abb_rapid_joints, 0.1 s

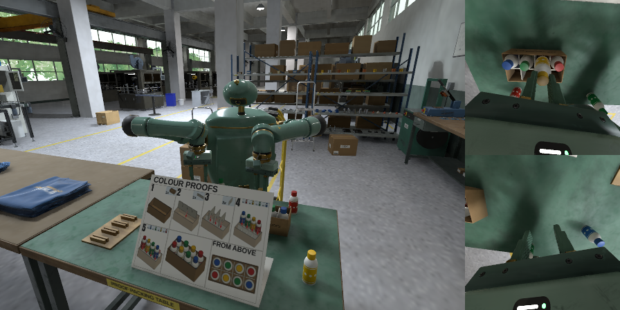R joints 134 60 -109 133 -104 106 -138, 369 -239 1020, 0 0 -100, -11 -99 0, 45. L joints 117 7 -98 79 141 -106 63, 511 -10 1017, 0 0 -100, -65 -76 0, 22. Torso joints 266. Base. Camera 1319 -252 1432, -94 16 -31, 17 99 -1
T_ROB_R: MoveAbsJ [133.6,60.0,-108.6,132.7,-104.5,105.5,-137.7], vmax, fine, tool0;
T_ROB_R: g_MoveTo 44.5;
T_ROB_L: MoveAbsJ [117.1,7.3,-97.9,79.1,140.7,-105.8,63.1], vmax, fine, tool0;
T_ROB_L: g_MoveTo 21.6;
Set_torso [265.9];
Set_base [0.0,0.0,0.0];

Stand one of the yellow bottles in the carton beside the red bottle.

T_ROB_L: MoveAbsJ [116.6,7.1,-98.0,79.1,140.0,-105.4,63.0], vmax, fine, tool0;
T_ROB_L: g_MoveTo 16.8;
